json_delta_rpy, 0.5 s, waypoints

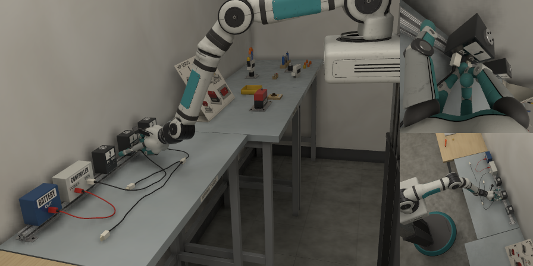R 818 -79 53, 81 -41 -42, -45 -89 1, 72, tips 0 -91 147, -10 4 130, 5 19 149, 13 -17 93, 0 -7 144. Base. Camera 179 1300 610, 27 -91 -33, -96 -26 -7

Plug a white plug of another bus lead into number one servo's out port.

{"arm": {"position": {"x": 9.4, "y": -1.2, "z": 1.4}, "rotation": {"roll": 0.0, "pitch": -0.2, "yaw": 0.1}, "grip": 0.36, "index": {"index_x": 13.0, "index_y": -7.4, "index_z": 10.4}, "middle": {"middle_x": -1.9, "middle_y": -15.1, "middle_z": -6.0}, "ring": {"ring_x": 0.0, "ring_y": 0.1, "ring_z": 0.3}, "little": {"little_x": 2.8, "little_y": 9.2, "little_z": -3.0}}, "base": {"forward": 0.2, "left": -0.1, "turn_left": 0.0}}
